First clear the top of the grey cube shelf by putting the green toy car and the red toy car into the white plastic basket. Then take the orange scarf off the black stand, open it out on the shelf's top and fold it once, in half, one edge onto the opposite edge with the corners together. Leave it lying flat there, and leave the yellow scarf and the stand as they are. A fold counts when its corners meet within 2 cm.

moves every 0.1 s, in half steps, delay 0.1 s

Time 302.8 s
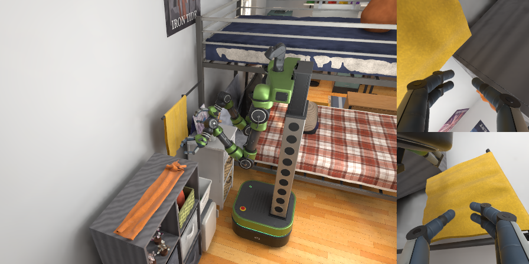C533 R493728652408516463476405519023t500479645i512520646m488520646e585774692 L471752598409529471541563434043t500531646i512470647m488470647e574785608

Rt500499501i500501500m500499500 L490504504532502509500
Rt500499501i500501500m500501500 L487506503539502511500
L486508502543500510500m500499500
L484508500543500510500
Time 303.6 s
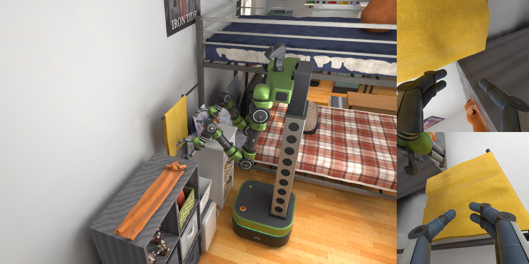C533 R493728652408516463476405519024t500479646i512520646m488520647e585774692 L466754598405529485532590472059t500539646i512462647m488462647e572785606

L489500494545500506500
L491496492545500506500
L495492491545500506500
L498488489546500504500
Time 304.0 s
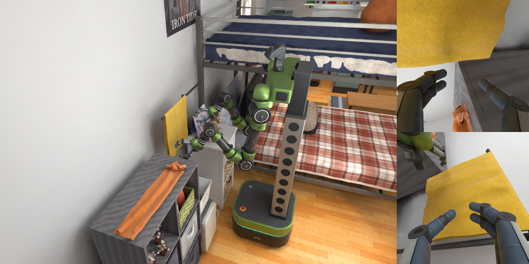C533 R493728652408516463476405519024t500479646i512520646m488520647e585774692 L463754597405529493529596497059t500539646i512462647m488462647e570784604

L502486487546498504500
R503500500 L505484485546498504500
R499502490499500498500 L510480484545498506500
R496504477498498494500 L514476480545498506500
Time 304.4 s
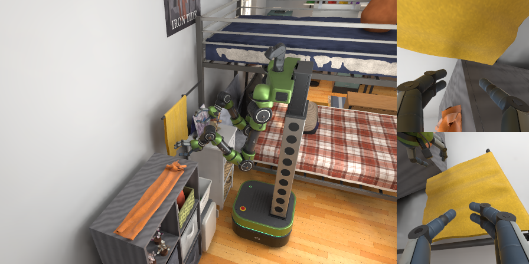C533 R493728652408516463476405519024t500479646i512520646m488520647e585774692 L464752595404528500527593524059t500539646i512462647m488462647e569784601

R487508455496496490500 L519474476545498506500
R480514438495496486500 L520472469544498504500
R471520416494494481500 L524472463544498504500
R465524400494494476500 L526470456545496503500
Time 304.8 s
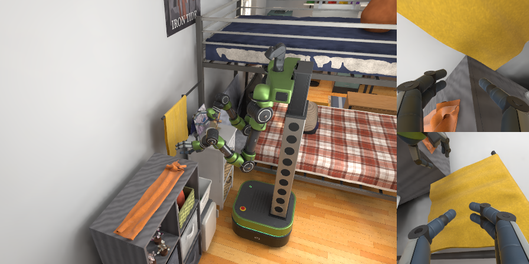C533 R490731642411522461468408521024t500479646i512520646m488520647e582771687 L467747590403524505524584548059t500539646i512462647m488462647e570784598

R460526388493492471500 L529470451546496504500
R459526384494492468500 L531470444546496504500
R458528382494490468500 L532470437545496503500
R458526382494490468500 L536470431545494503500
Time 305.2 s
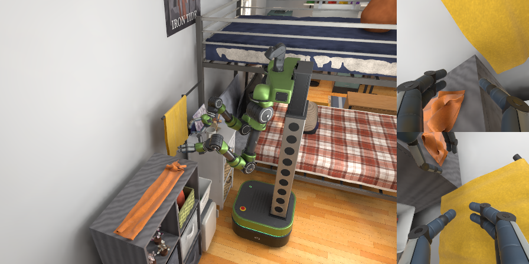C533 R482736622418536456451416522024t500479646i512520646m488520647e573763678 L471743581403521509521568570059t500539646i512462647m488462647e570784594

R460526381494492466500 L537470427545494503500
R461526383494492466500 L542470423545494503500
R462526381494492466500 L544470419544496501500
R464526383495492467500 L547470417545496500500
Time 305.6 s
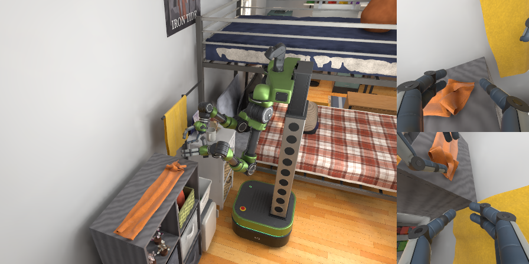C533 R475741602429550451434428522024t500479646i512520646m488520647e565750669 L478738567402517511518547586059t500539646i512462647m488462647e571783588

R467526390495492470500 L550470414545496500500
R470528402495492473500 L551470413545494500500
R474528419496494480500 L554468410544496499500
R476528436495496486500 L553468411544496499500
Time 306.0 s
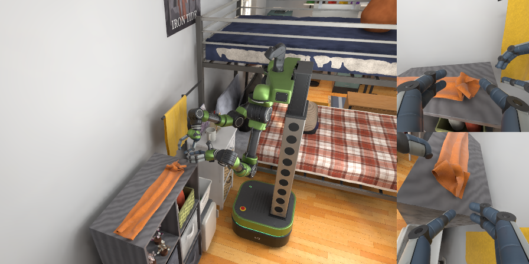C533 R469747583440560446422441521024t500479646i512520646m488520647e557733661 L486733552402515513516522596059t500539646i512462647m488462647e571781580

R482524455498498491500 L551470418538498498500
R488522471 L543476430533498498500
R493516483 L533480447524500497500
R496512490 L524486463517500498500
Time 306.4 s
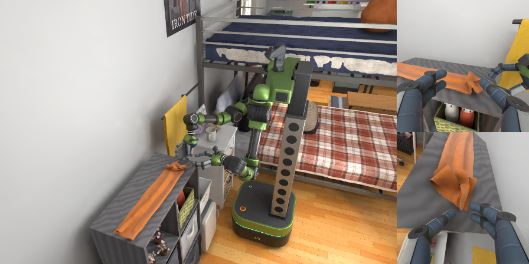C533 R466751577443562446420444521024t500479646i512520646m488520647e555724658 L493729539402514515515501599059t500539646i512462647m488462647e572779572

L515490481
hold
L504496499
hold
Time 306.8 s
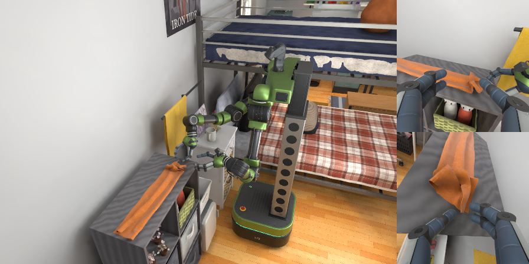C533 R466752576443562445420444521024t500479646i512520646m488520647e555723657 L495728537402514516515497599059t500539646i512462647m488462647e572778570

hold
hold
hold
L503500500
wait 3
R500500500498502501500t500504500i500496500m500496500
R497502500t500505498i500498499m500497499 L501498502501500502500
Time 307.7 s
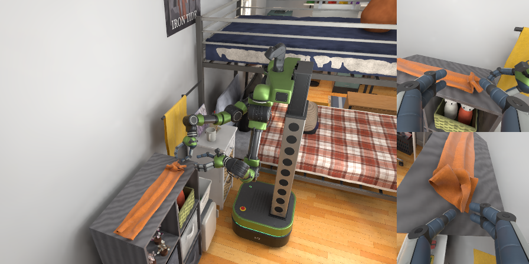C533 R466752576443562445420444521024t500479646i512520646m488520647e555723657 L495728536402514516515497599059t500539646i512462647m488462647e572778570

R495504497498502504500t500515495i500490497m500489497
R490504495497502505500t500504499i500498500m500497500
R488504495497502505500t500510497i500492498m500492498
R486502493497504505500t500494503i500503502m500503502
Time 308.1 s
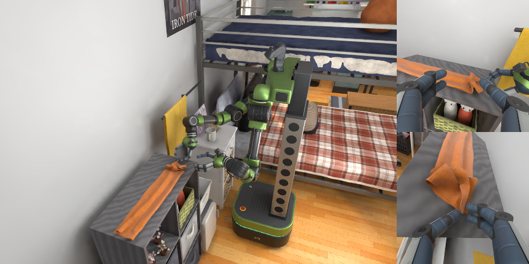C533 R464753575441560445421443523007t500489643i512514645m488513645e554722657 L495728537402513516515497599059t500539646i512462647m488462647e572778570

R485500495497504505500
R486498493497504505500i500504502
R488496495
R490496498498502504500
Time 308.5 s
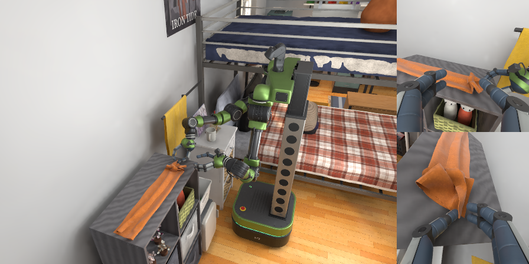C533 R461753574438557446423441525014t500484645i512516647m488515647e554719656 L495728537402513516515497599059t500539646i512462647m488462647e572778570

R494498500t500499500m500501500
R497498500
hold
Rt500499500
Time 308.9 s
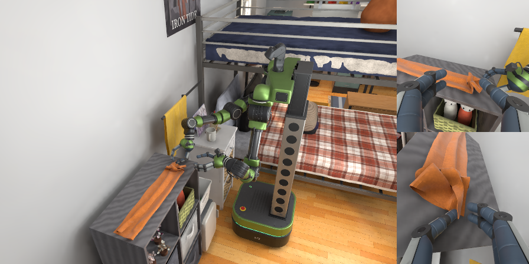C533 R459753573437556446424440526015t500483645i512516647m488516647e553717656 L495728537402513516515497599059t500539646i512462647m488462647e572778570

hold
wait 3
R505498503
hold
hold
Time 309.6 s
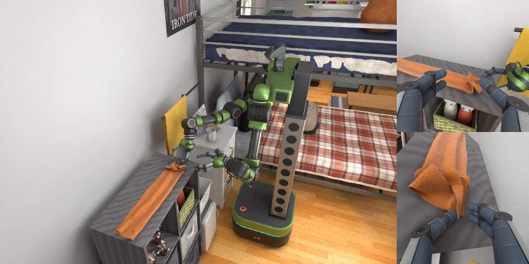C533 R459753573437556446424440526016t500483645i512516647m488516647e553717656 L495728536402513516515497599059t500539646i512462647m488462647e572778570

hold
R505496503
R508492503
R510490502
R506490498498500501500
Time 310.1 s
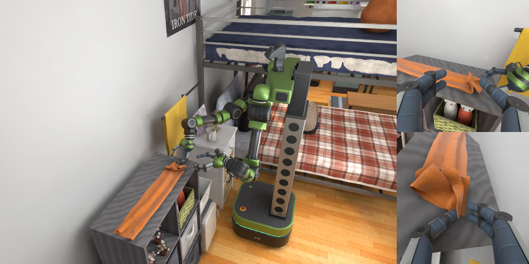C533 R460753574437556446424440526016t500483645i512516647m488516647e553719656 L495728536402513516515497599059t500539646i512462647m488462647e572778570

R502492493
R499494490498502504500
R497496487497504505500
R495498488494506508500
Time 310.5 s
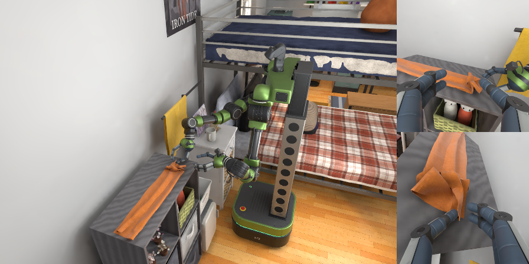C533 R459752572436555446425439527016t500483645i512516647m488516647e554717655 L495728537402513516515497599059t500539646i512462647m488462647e572778570

R492498488492506509500
R492500491492508509500
R493498492494508505500
R496498495494508502500
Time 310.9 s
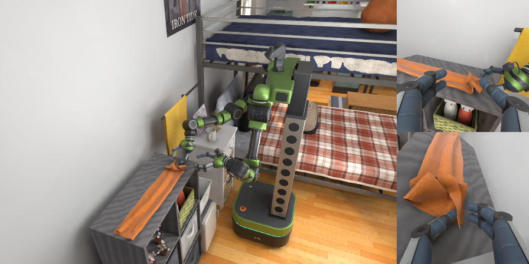C533 R457752570432549446429437532016t500483645i512516647m488516647e554719655 L495728537402513516515497599059t500539646i512462647m488462647e572778570

R499496498496506501500
hold
hold
hold
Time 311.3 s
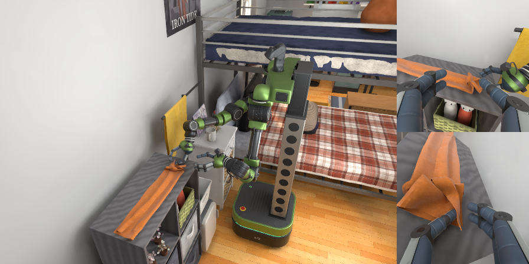C533 R456752569430548448431437536016t500483645i512516647m488516647e555719655 L495728537402513516515497599059t500539646i512462647m488462647e572778570

R504500502
R505502503
R504504505
R501502504499502498500
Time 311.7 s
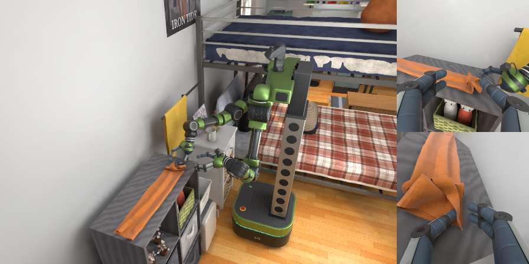C533 R457753569430548448431437536016t500483645i512516647m488516647e555719655 L495728536402513516515497599059t500539646i512462647m488462647e572778570

R500500506
hold
hold
R503498503
hold
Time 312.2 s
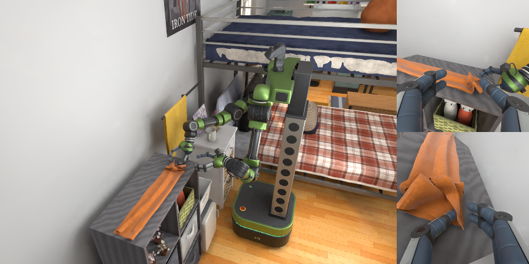C533 R456753570429548448431438537016t500483645i512516647m488516647e554719655 L495728537402513516515497599059t500539646i512462647m488462647e572778570

hold
hold
Rt500505500i500495500m500494500
R504498502
Rt500505500i500494500m500494500
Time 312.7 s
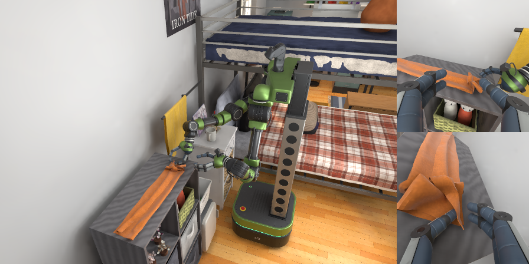C533 R456753570430548448431438537012t500485645i512514647m488514647e554718655 L495728537402513516515497599059t500539646i512462647m488462647e572778570

Rt500505500i500494500m500494500
Rt500505500i500494500m500494500
R504498502t500505500i500494500m500494500
Rt500505500i500494500m500494500
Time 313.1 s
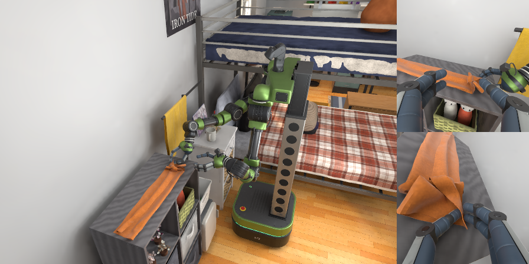C533 R456753570430548448431438537000t500491645i512507647m488507647e554718655 L495728537402513516515497599059t500539646i512462647m488462647e572778570

R506500500t500505500i500494499m500494499
R508500501t500506500m500495499
R510502499t500507497i500493497m500493497
R510502499t500520489i500483492m500483492
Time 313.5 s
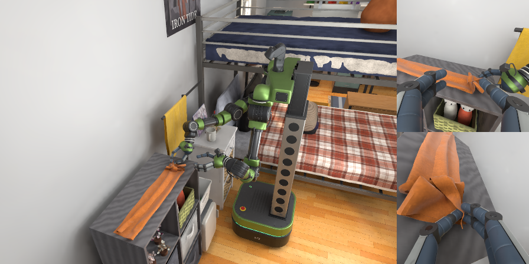C533 R456753569429548448431438537000t500493647i512505648m488505648e555719655 L495728536402513516515497599059t500539646i512462647m488462647e572778570

Rt500530480i500473485m500473485
Rt500533477i500471483m500471483
R506500500m500472483
hold
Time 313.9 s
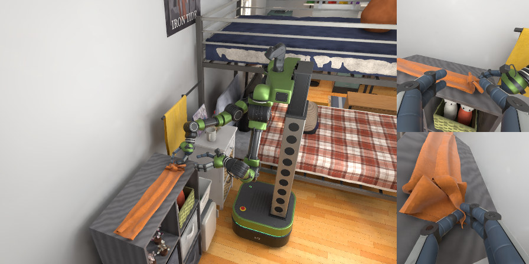C533 R457754569429548448431438537000t500495646i512503647m488503647e555720655 L495728536402513516515497599059t500539646i512462647m488462647e572778570

hold
hold
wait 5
R505492503
R507488505
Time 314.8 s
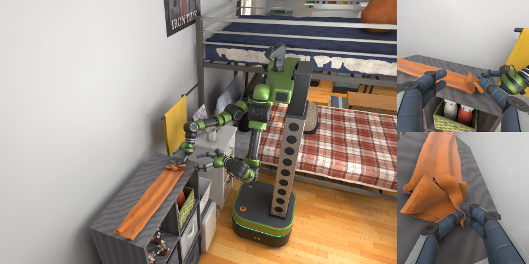C533 R457754569430548448431438537000t500495645i512503647m488503647e555720655 L495728536402513516515497599059t500539646i512462647m488462647e572778570

R508482506t500531478
R508476506501500502500
R511464506502498506500
R514454507504496507500
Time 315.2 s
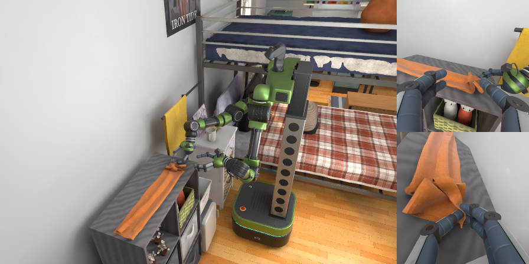C533 R458751570429548448431438536000t500495645i512503647m488502647e556722655 L495728537402513516515497599059t500539646i512462647m488462647e572778570

R516444510506494510500
R518434511508490515500
R521424511512488519500
R521418511514486525500
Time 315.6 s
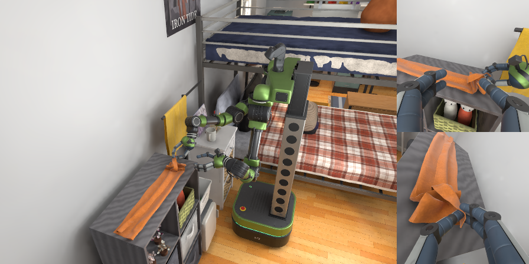C533 R460742571429545447434432531000t500495645i512503647m488503647e557725655 L495728536402513516515497599059t500539646i512462647m488462647e572778570

R522412510517484528500
R523408511518482532500
R521402511518482532500
R521400511516484534500
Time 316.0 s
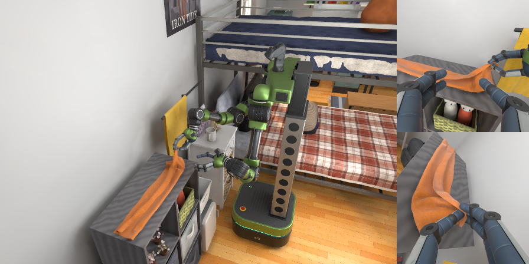C533 R463727572427538444444419518000t500495645i512502647m488503647e558726654 L495728536402513516515497599059t500539646i512462647m488462647e572778570

R521394508515486535500
R519392507512488535500
R520386504509490535500
R518384505506492534500
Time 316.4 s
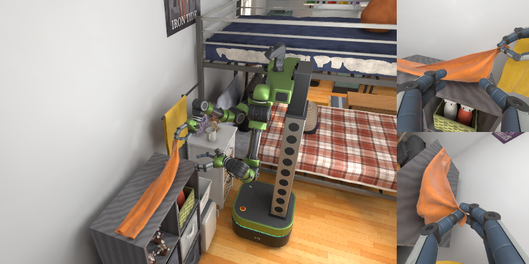C533 R466709574425528440460408506000t500495645i512502647m488503647e558724652 L495728536402513516515497599059t500539646i512462647m488462647e572778570

R517382504505494536500
R515380505503496534500
R515378502502498533500
R515378502501498531500
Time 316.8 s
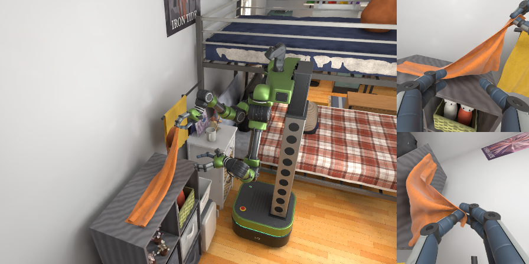C533 R468688574423515438480402502000t500495645i512502647m488503647e558719650 L495728536402513516515497599059t500539646i512462647m488462647e572778570

R515382502499498530500
R514380504498498528500
R514382504497498524500
R513384502494498521500
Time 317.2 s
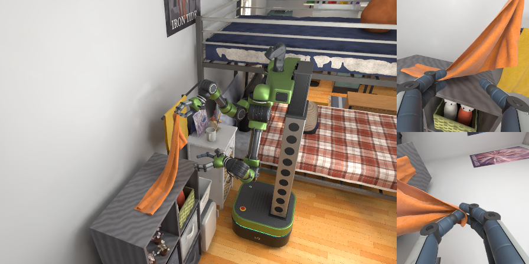C533 R470668574422501437497400502000t500495645i512502647m488503647e558712647 L495728536402513516515497599059t500539646i512462647m488462647e572778570

R513386502495500518500
R511388501492500515500
R511388501491500514500
R511390501491500514500
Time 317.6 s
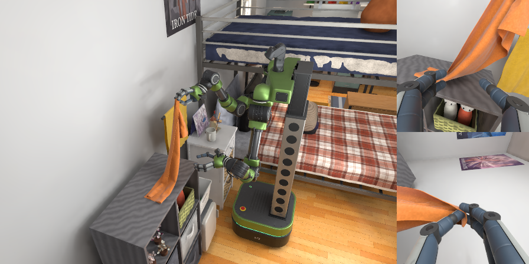C533 R472648574423491437507400506000t500495645i512502647m488503647e557701646 L495728536402513516515497599059t500539646i512462647m488462647e572778570

R513392502491500514500
R511396501491500511500
R510402502492500509500
R510408502492500509500
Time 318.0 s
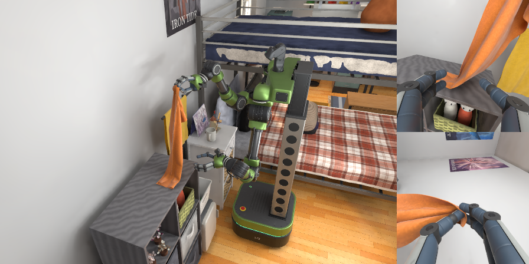C533 R473630574424483438514402511000t500495645i512502647m488503647e557690645 L495728537402513516515497599059t500539646i512462647m488462647e572778570

R510416502494500508500
R510424502495500507500
R507432502495500507500
R505444503
